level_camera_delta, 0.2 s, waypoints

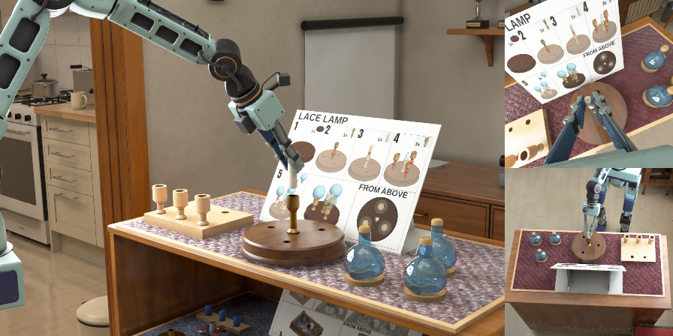R 76 334 1621, 47 81 35, 58 1 -81, 18. Camera 546, 0 21 98, 100 2 0

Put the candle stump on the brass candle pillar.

R500506498499501499491
